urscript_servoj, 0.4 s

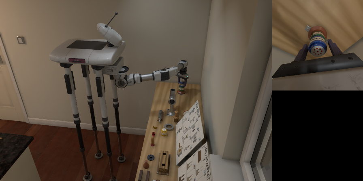R joints -12 95 -99 59 -81 84 -161, 735 438 96, 0 0 -100, -79 62 0, 67. Torso joints 664. Base. Camera 760 -1635 1235, -20 84 -51, 98 22 -3
servoj([-0.2123, 1.6540, -1.7307, 1.0357, -1.4160, 1.4721, -2.8119])
rq_move(99)
set_torso([0.664])
set_base([0.000, 0.000, 0.0000])

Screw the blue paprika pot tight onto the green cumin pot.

servoj([-0.2126, 1.6545, -1.7314, 1.0359, -1.4154, 1.4718, -2.7939])
rq_move(145)
set_base([0.000, 0.000, -0.0001])
